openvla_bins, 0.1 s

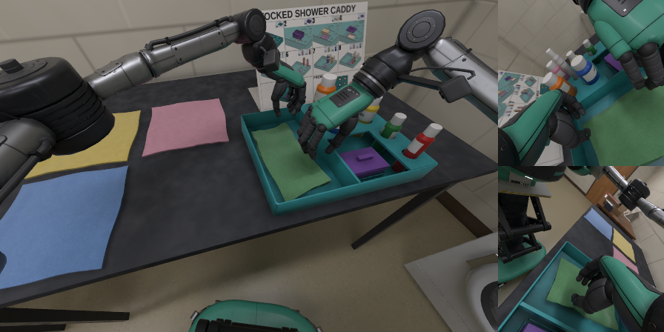R 160 -34 398, 3 64 77, -97 21 -14, 24, tips 15 27 125, 21 67 125, 4 66 125, -12 67 122, -27 69 109. L 104 -152 503, 2 64 77, -97 21 -15, 26, tips 15 -26 124, 21 -68 125, 4 -67 125, -12 -68 121, -28 -70 109. Base. Head 6 37. Camera 386, -2 -64 -77

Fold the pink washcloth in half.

125 125 123 128 128 128 64 128 128 128 128 128 128 128 128 128 128 128 128 128 128 128 124 126 123 128 128 128 69 128 128 128 128 128 128 128 128 128 128 128 128 128 128 128 128 128 128 128 128
